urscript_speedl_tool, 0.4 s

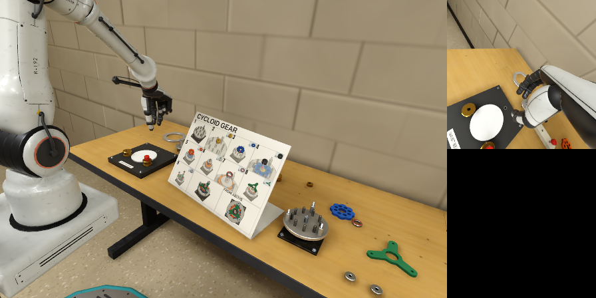R -290 399 1061, -1 100 0, 9 0 100, 44, tips 22 34 176, 34 101 178, 9 99 178, -14 57 93, -30 56 84. Base. Camera 565, 2 43 90, 100 -5 0

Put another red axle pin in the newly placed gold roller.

speedl(in_tool([-0.138, 0.053, -0.034, 0.00, -0.01, 0.66]), a=5)
rq_move(172)
set_thumb([0.000, -0.003, 0.000])
set_index([0.000, 0.000, 0.000])
set_middle([0.000, 0.000, 0.000])
set_ring([0.000, 0.000, 0.000])
set_little([0.000, 0.000, 0.000])
set_base([0.000, 0.000, 0.000])
